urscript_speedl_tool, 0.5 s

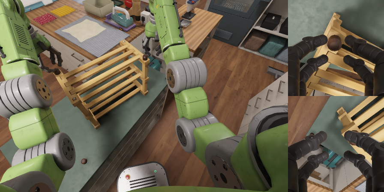R 47 416 542, -3 100 3, -100 -3 -3, 25, tips 19 -21 146, 18 21 147, -18 21 146, -18 -20 146. L -430 426 446, 0 100 0, 40 0 92, 25, tips 19 21 147, 18 -21 146, -18 -21 147, -18 21 147. Base. Camera 801, 0 84 55, 100 0 0

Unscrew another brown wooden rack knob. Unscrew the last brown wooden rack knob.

speedl(in_tool([-0.010, 0.072, 0.026, 0.08, 0.07, 0.29]), a=5) # right
rq_move(205) # right
set_thumb([0.000, 0.000, 0.000]) # right
set_index([0.000, 0.000, 0.000]) # right
set_middle([0.000, 0.000, 0.000]) # right
set_ring([0.000, 0.000, 0.000]) # right
speedl(in_tool([0.002, 0.000, 0.005, 0.00, 0.00, 0.00]), a=5) # left
rq_move(202) # left
set_thumb([0.000, 0.000, 0.000]) # left
set_index([0.000, 0.000, 0.000]) # left
set_middle([0.000, 0.000, 0.000]) # left
set_ring([0.000, 0.000, 0.000]) # left
set_base([0.000, 0.000, 0.000])
